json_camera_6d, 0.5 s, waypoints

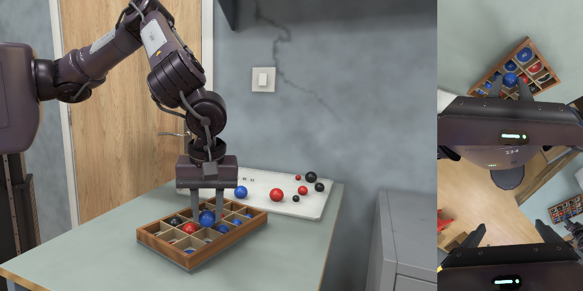R -492 -248 505, -1 98 21, 90 -8 43, 110. L -23 136 597, -1 91 41, -100 -1 -1, 33. Base. Camera 336, 1 -98 -21
{"right": {"position": [-0.492, -0.248, 0.505], "rotation": [-0.436, -0.193, 0.879, 0.900, -0.084, 0.428], "gripper": 0.110}, "left": {"position": [-0.023, 0.136, 0.597], "rotation": [0.011, 0.408, -0.913, -1.000, -0.006, -0.014], "gripper": 0.033}, "base": [0.000, 0.000, 0.000]}

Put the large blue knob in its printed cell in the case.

{"right": {"position": [-0.492, -0.248, 0.506], "rotation": [-0.435, -0.194, 0.879, 0.900, -0.082, 0.428], "gripper": 0.110}, "left": {"position": [-0.024, 0.144, 0.595], "rotation": [0.018, 0.405, -0.914, -1.000, -0.008, -0.023], "gripper": 0.000}, "base": [0.000, 0.000, 0.000]}
